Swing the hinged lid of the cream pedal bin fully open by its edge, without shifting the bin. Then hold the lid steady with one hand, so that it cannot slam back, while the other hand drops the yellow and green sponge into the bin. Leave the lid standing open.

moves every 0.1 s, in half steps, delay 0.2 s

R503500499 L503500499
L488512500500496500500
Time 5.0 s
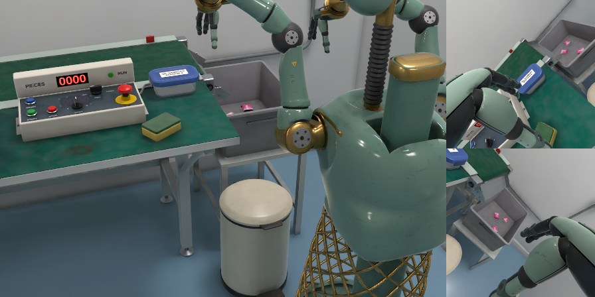C533 R566658631500600500470500595080t513490603i518589604m503589605e626633606 L491640598500600500531500405080t513510603i518411604m503411605e537629569

L467530502500488500500
L445546504500480500500
L434558507500474500500
L430566507499472502500
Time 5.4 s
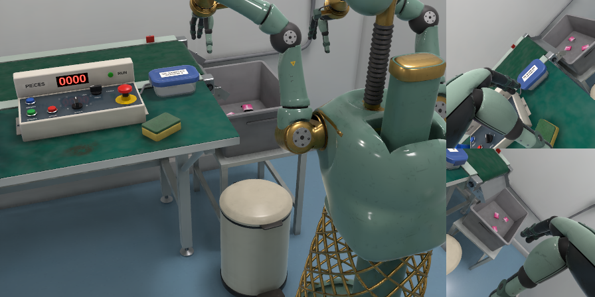C533 R566658631500600500470500595080t513490603i518589604m503589605e626633606 L486645598501600500536500407080t513510603i518411604m503411605e536630570

L430572507501472503500
R504500497 L432578508501472503500
L437582506499472502500
L447580505499472502500
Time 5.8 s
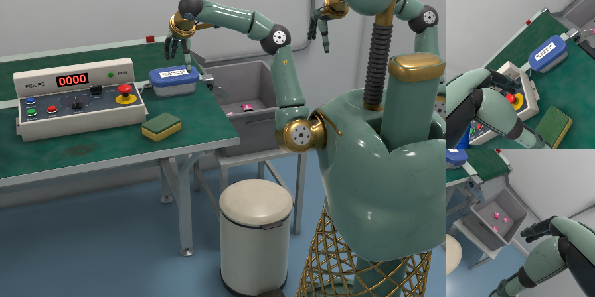C533 R566658631500600500470500595080t513490603i518589604m503589605e626633606 L470660600501600500554500416080t513510603i518411604m503411605e531633576

L460576505501476503500
L474570501501480503500
L487562499499482502500
L496540500500486500500
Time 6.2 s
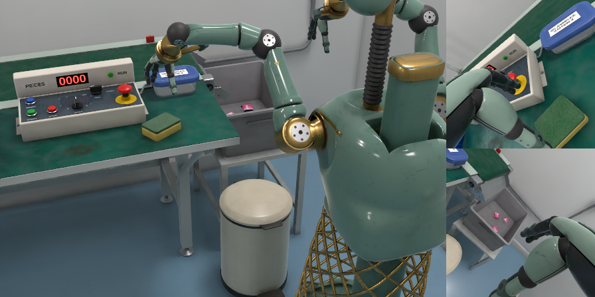C533 R566658631500600500470500595080t513490603i518589604m503589605e627633606 L459677601500600500569500428080t513510603i518411604m503411605e527639583

L500516500
hold
hold
hold
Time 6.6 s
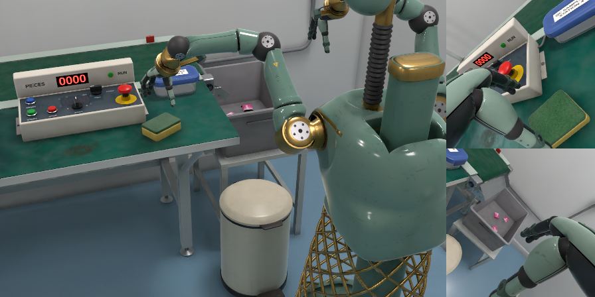C533 R566658631500600500470500595080t513490603i518589604m503589605e627633606 L457684601500600500575500434080t513510603i518411604m503411605e527642586

hold
L504498497
L505498498
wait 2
L501502498
L500520500
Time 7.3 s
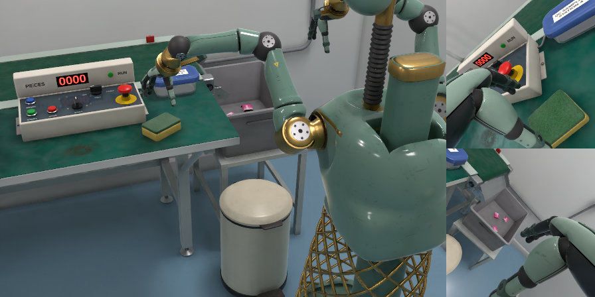C533 R566658631500600500470500595080t513490603i518589604m503589605e627633606 L458684601500600500575500433080t513510603i518411604m503411605e527642586

L502540501
L501552503499502502500
L501558503
L502558501
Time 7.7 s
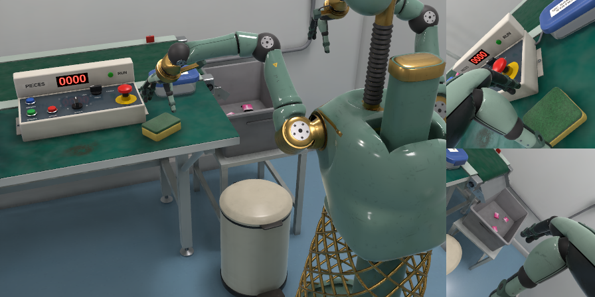C533 R566658631500600500470500595080t513490603i518589604m503589605e627633606 L457690602500600500574500433080t513510603i518411604m503411605e527643587

L503554499
L501546498e487510502
L501538498e487508502
L503522499
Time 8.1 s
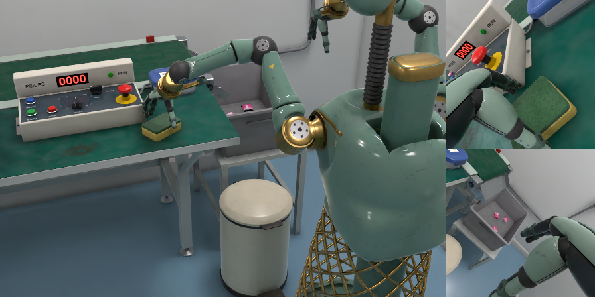C533 R566658631500600500470500595080t513490603i518589604m503589605e627633606 L457703602500600500574500433080t513510603i518411604m503411605e525646590

hold
hold
hold
R500522509503492506500t500508501i500492501m500492500 Lt500492501i500508501m500508500
R495542518506486515500t500512501i500488501m500488500 Lt500488501i500512501m500512500
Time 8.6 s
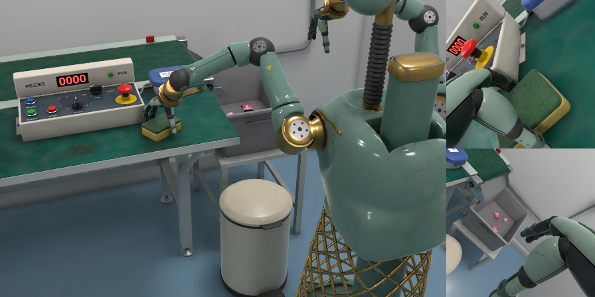C533 R566658631500600500470500595080t513490603i518589604m503589605e627633606 L457707602500600500574500433080t513510603i518411604m503411605e524647590

R494550519505482519500t500512501i500487501m500488500 Lt500488501i500513501m500512500
R491550516507478520500t500512500i500489500m500488500 Lt500488500i500511500m500512500
R490552513508476523500t500511500i500489500m500488500 Lt500496500i500502500m500501500
R490552510510476524500t500511500i500490500m500488500 L502496497t501482500i500510500m500505500
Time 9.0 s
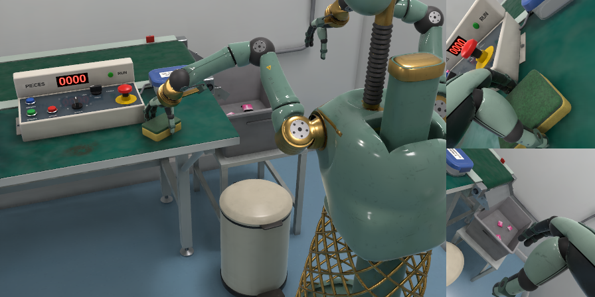C533 R564666635491600502461494592065t513500605i518577606m503579605e633635610 L457707603500600500574500433065t513500605i518422606m504421605e524647590

R492556509511478525500t500503500i500499500m500499500 L502480497t502468495i499520498m500511498
R494558510511478525500t501515498i500492499m500496499 L503462499t502463492i499524497m500514498
R494562510511478525500t500503500i500496500m500496500 L503448499502500501500t502467490i500524495m500516498
R493562508511480525500t500503500 L503442499t501478493m500514498
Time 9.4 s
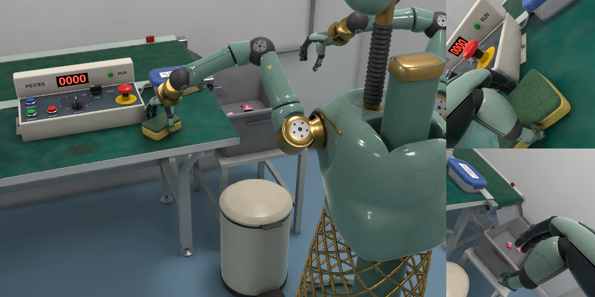C533 R561677638473596507448480583042t513512605i518566606m503567605e641642617 L457705602500600500574500433046t513488605i518431606m504427605e524646590

R494558503510480524500t500509498i500492498m500495499 L501442498t501489497i500512497m500510499
R495552502509482521500t500499500i500500499m500499500 L501448498t500495499i500507499m500507500
R496544500508486518500i500502500 L501468498t500497500i500505500m500505500
R498536499506490515500 Lt500498500i500504500m500504500
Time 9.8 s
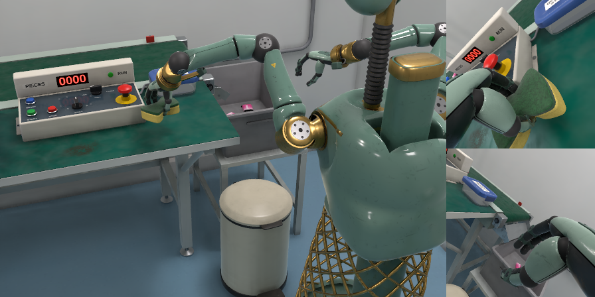C533 R558690640455589508441464572031t513518604i518561605m503562605e647652624 L457693602499600500574501433022t513474603i518441604m504438604e526643588

R500520500504494509500 Lt500497500i500504500
R501506498 L504500497t500496499i500504499
Lt500496499i500504499m500504499
Li500503499
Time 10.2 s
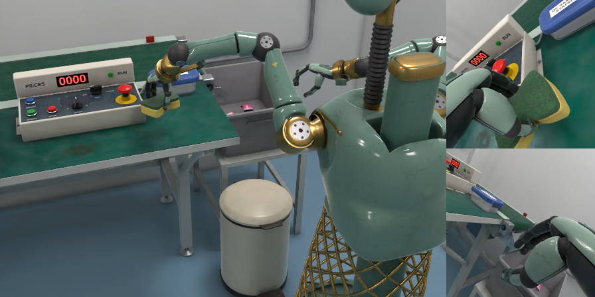C533 R557698640445583507440454565033t513517604i518563605m503562605e650663628 L457689603499600500574501433031t512482605i518439606m504437606e526643587

Lt501494499m500503499
Lt501494500
R503500499
Lt500494500
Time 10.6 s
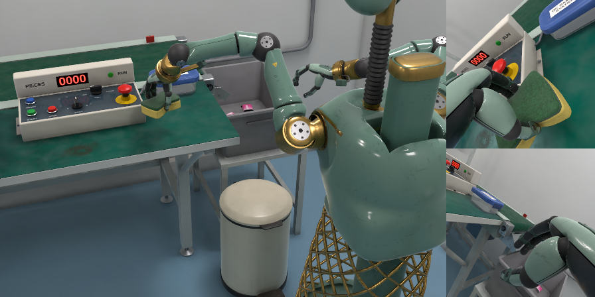C533 R557698640445583508440454565033t513516604i518563605m503562605e650663628 L457689602499600500574501433035t512486605i518438605m504437606e526642587

hold
hold
R499518497503494506500 L508498482502500497500i500503500
R497538496507486513500 L516496463502502492500
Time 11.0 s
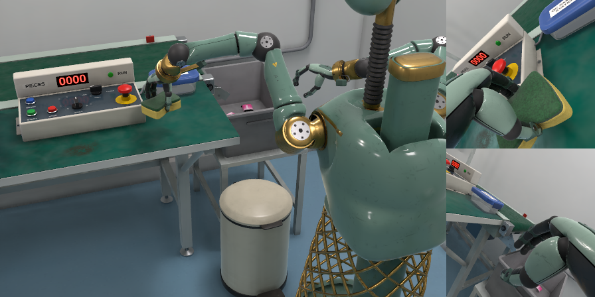C533 R557698640445583508440454565033t513516604i518563605m503562605e650663628 L457689602499600500574501433038t512488605i518438605m504437606e526642587

R499554493511484518500 L520494452502504492500
R500562491512484523500 L521494445502506492500
R500566488513482526500 L523496439501506489500
R500568484515482527500 L523500435502506488500
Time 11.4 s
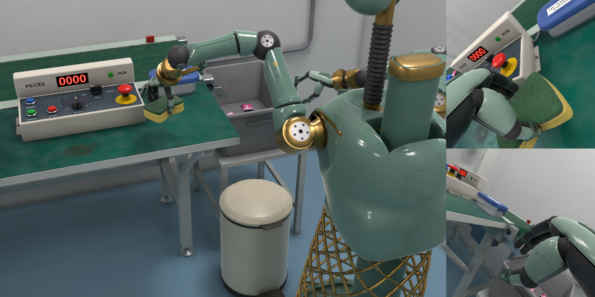C533 R556705639438578507439446558034t513516604i518563605m503562605e652673630 L460689596504600502573499432039t512488605i518437606m504437606e526640584

R502568480515486527500 L524502438502506488500
R503564479516488525500 L523502439501504489500
R505554480513490521500 L519502449502504492500
R505544482509494517500 L516502463501504494500
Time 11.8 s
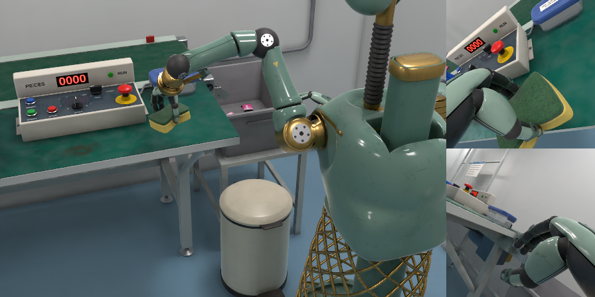C533 R555719636423563505445429545034t513516604i518563605m503562605e656699627 L465688583512599504569494428039t512488605i518437606m504437606e524636577

R503534486507496513500e499562453 L512502470501502494500
R503534490506498510500e496532475 L511502472501502494500
R503534486508496511500e491510495 L511502472500502496500
R506546476511494518500e485504506 L514502462501504494500
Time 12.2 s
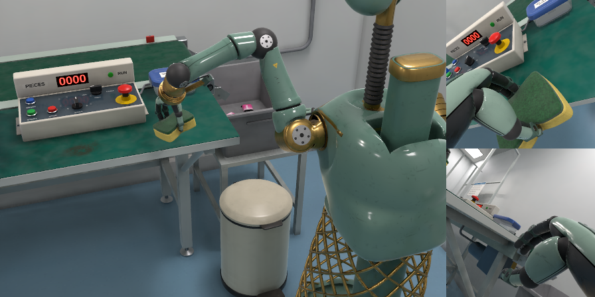C533 R556728633415552505453420536034t513516604i518563605m503562605e657718615 L468689574517598505567492427039t512488605i518437606m504437606e523634572

R507560467513492526500e473516503 L519504449500504491500e482502483
R507562463515492527500 L519506449501504489500e478504486
R506558464514494524500 L518506455502504492500e479506488
R506550469512496520500 L516504459502504492500e479508493
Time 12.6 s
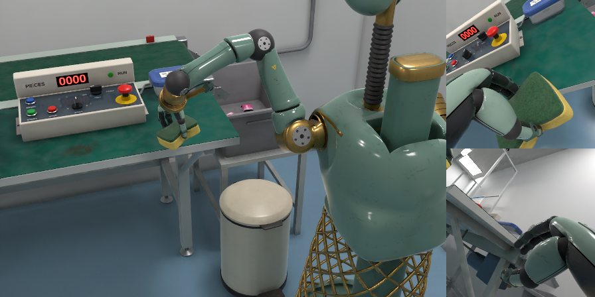C533 R556738629408540506463412529034t513516604i518563605m503562605e654721614 L471690566522597506565490425039t512488605i518437606m504437606e520633567

R507540472509498517500 L515504465501504494500
R507522483506498510500 L510502478500502496500
R503508495 L505500491
hold
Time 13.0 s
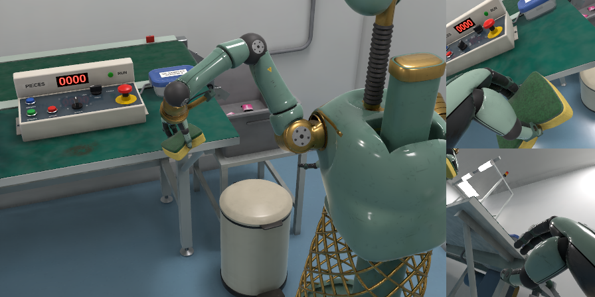C533 R557749621403524505478405520034t513516604i518563605m503562605e646727611 L475691557528596507562487423039t512488605i518437606m504437606e516634564

hold
L503500499
R503504499 L503504499
R503512499e500512500 L503512499e498514503
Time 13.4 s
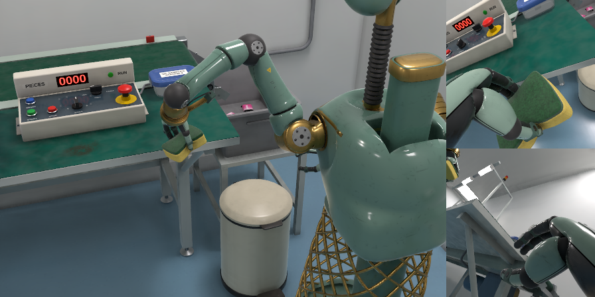C533 R558750621403522505479404519034t513516604i518563605m503562605e645728610 L475691556529595507562487423039t512488605i518437606m504437606e516634564

R501522498e502524501 L501522498e499526502
R500530500e502534501 L501530498e500536500
R502538501e499540502 L503538499e499540502
R503546499e496544500 L503546499e498544503
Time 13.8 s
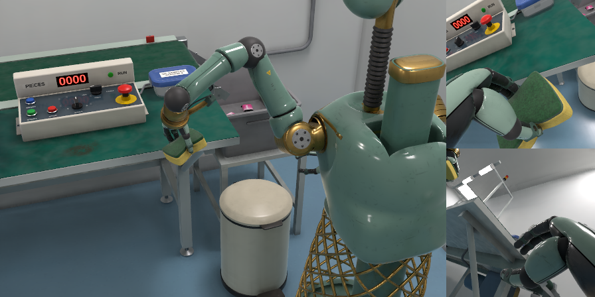C533 R558753621403523505479404519034t513516604i518563605m503562605e645731610 L475694556529595507562486423039t512488605i518437606m504437606e516637564

R501554498e490546497 L503552499e496544503
R501550498e494544499 L503548499e497542501
R501542498e499540502 L503540499e499542502
R503538499e502540501 L501538498e499542502
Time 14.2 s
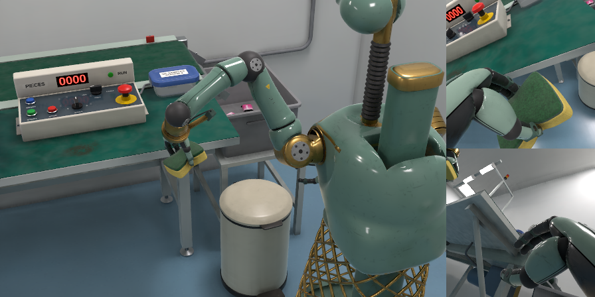C533 R558763621403523505479404519034t513516604i518563605m503562605e644740610 L475704556529595507562487423039t512488605i518437606m504437606e515646564

R503540499e500540500 L501540498e499542502
R501540498e500540500 L503538499e499542502
R500540500e497542501 L503540499e499542502
R502540501e500540500 L503540499e500542500
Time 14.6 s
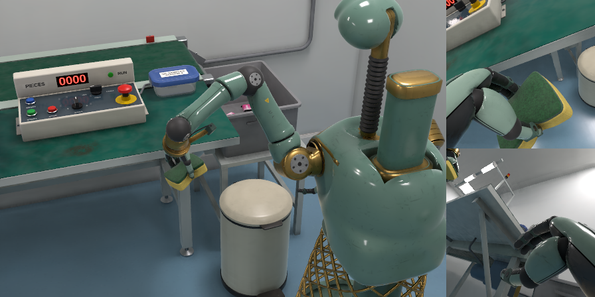C533 R558772621403523505479404519034t513516604i518563605m503562605e644749610 L475713556529595507562487423039t512488605i518437606m504437606e515655564

R503540499e500540500 L503540499e500542500
R501540498e500540500 L501538498e499542502
R501540498e497540501 L501540498e499542502
R500540500e499540502 L503540499e499540502
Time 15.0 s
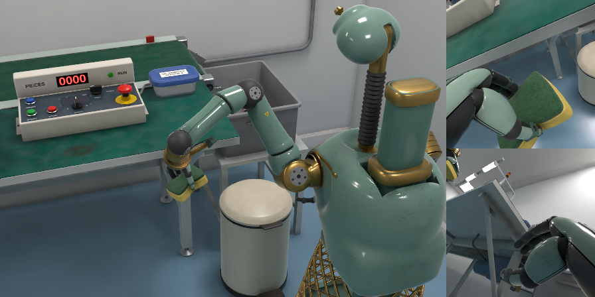C533 R558781621403523505479404519034t513516604i518563605m503562605e644758610 L475722556529595507562487423039t512488605i518437606m504437606e515664564

R502540501e500540500 L503540499e499542502
R503540499e500542500 L501540498e499542502
R501540498e500542500 L501540498e500542500
R500542500e497542501 L503542499e499542502
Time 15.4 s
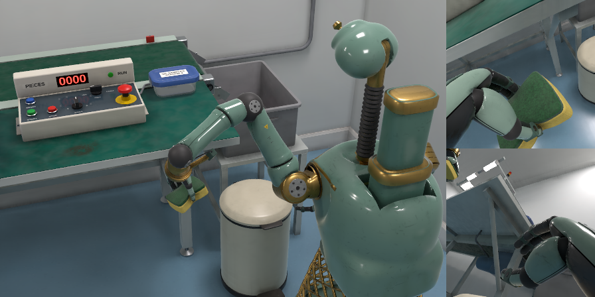C533 R558790621403523505479404519034t513516604i518563605m503562605e644767610 L475731556529595507562487423039t512488605i518437606m504437606e515673564

R500540500e499540502 L502540501e501542503
R501542498e500542500 L500540500e499542502
R503542499e500542500 L501540498e499542502
R503540499e500542500 L503540499e499542502
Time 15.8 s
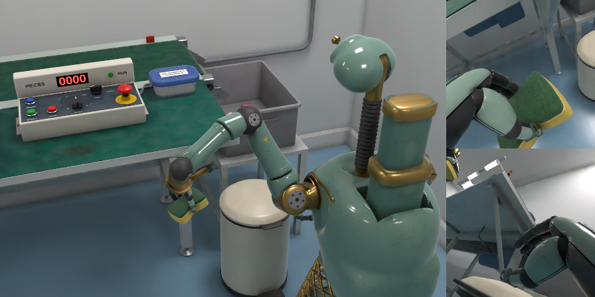C533 R558799621403523505479404519034t513516604i518563605m503562605e644776610 L475740556529595507562487423039t512488605i518437606m504437606e515682564

R500538500e502540501 L503538499e502540501
R500534500e503538502 L503532499e502540501
R500524500e508532502 L501522498e502534501
R501514498e504520500 L501514498e502522501
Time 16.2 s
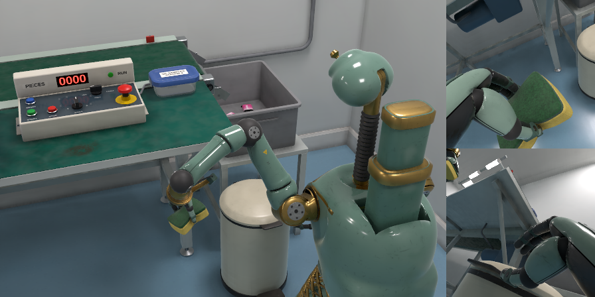C533 R558808621403523505479404519034t513516604i518563605m503562605e644785610 L475749556529595507562487423039t512488605i518437606m504437606e515691564

hold
hold
R483500497
R463500496502500501500
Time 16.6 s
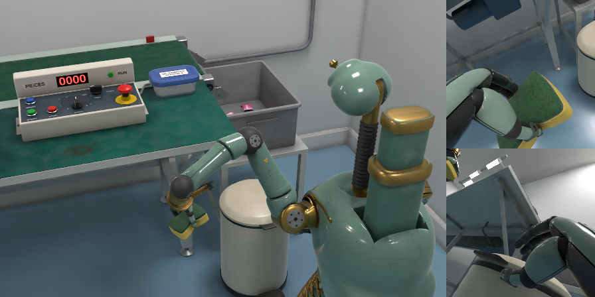C533 R558811621403523505479404519034t513516604i518563605m503562605e645789610 L475752556529595507562487423039t512488605i518437606m504437606e516696564

R455500495
R455500495
R459500495
R466500495
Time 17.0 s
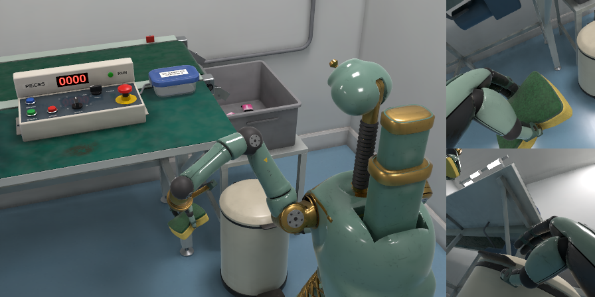C533 R551811620403522505479404518034t513516604i518563605m503562605e639791610 L475752556529595507562487423039t512488605i518437606m504437606e516696564

R481500496
R495500497501500498500
hold
hold
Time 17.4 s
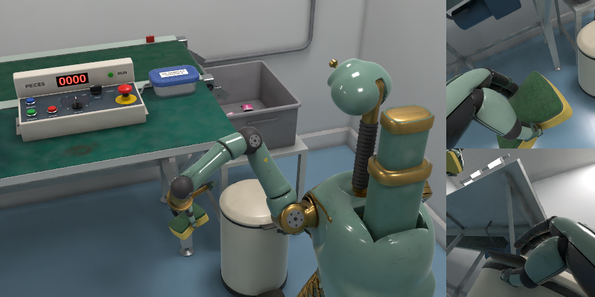C533 R544811619403522505479404518034t513516604i518563605m503562605e633792610 L475753556529595507562487423039t512488605i518437606m504437606e516695564

Rt500504500i500496500m500496500
Rt500512500i500488500m500488500
hold
Rt500505499i500497499m500499499
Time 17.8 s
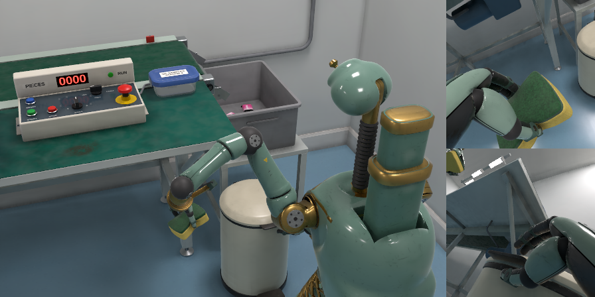C533 R544811619403523505478404518032t513517604i518562605m503562605e633792610 L475752556529595507562487423039t512488605i518437606m504437606e516695564

Rt501515495i499491497m500495498
Rt500501500i500499500m500499500
Rt501511497i500491498m500494499
Rt502519492i500487495m500492497
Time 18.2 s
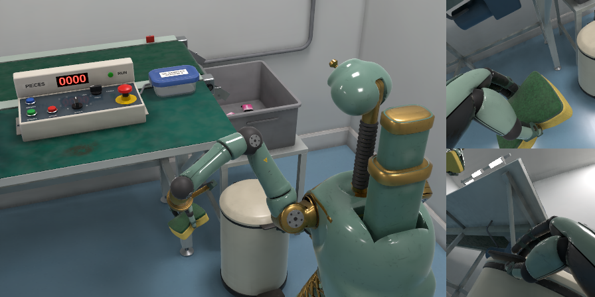C533 R544811619403523505478404518012t513528603i517552604m503554604e633792610 L475752556529595507562487423039t512488605i518437606m504437606e516695564

R500496500t503521489i499485493m500491496
R502482501496498500500t503521490i499487495m501490496
R501464503488496500500i499489495
R501446507483496497500t503517492i500490496m500494498e529486514
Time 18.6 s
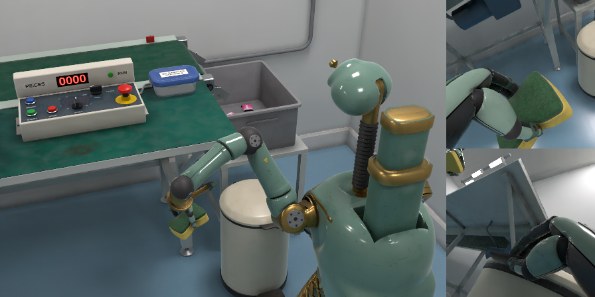C533 R544811619403523505478404518002t513533603i518545603m503551604e634792610 L475753556529595507562487423039t512488605i518437606m504437606e516696564

R499434511481494496500t502511496i500495498m500497500e532484516
R495424518478494494500t501504499i500499500m499500501
R494414524473496494500t501503499i501500500
R490412531470496492500t500502499i500501500m500501500
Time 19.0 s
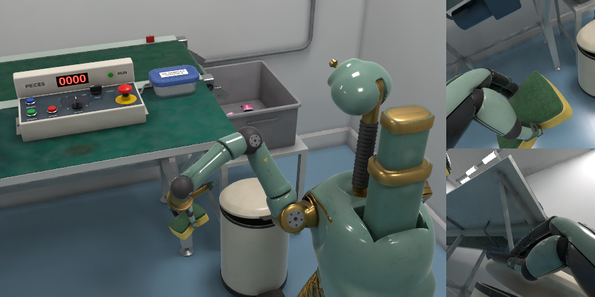C533 R544800620403525499476407527001t513533603i517545604m504548604e640789613 L475753556529595507562487423039t512488605i518437606m504437606e516695564

R488418534470498492500t500501499i500501500m500502500e504494505
R490436531476500494500t499500500i500502501m500503501e494510490
R492452523484500496500t499502500i500499500m500499500e486520481
R492458518487498499500e490492510
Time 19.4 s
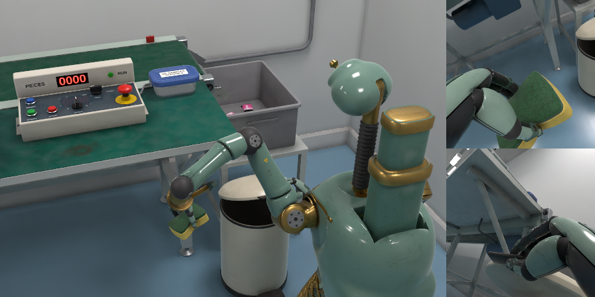C533 R541782626405530491469417546004t514531603i518547604m504549604e643785616 L475753556529595507562487423039t512488605i518437606m504437606e516696564

R494460519487498499500t499498501i500502501m500501500e496454548
R489454533481502494500t500497501e496422569
R484442549473504492500i500503501e488402571
R481438558468506491500e480398560
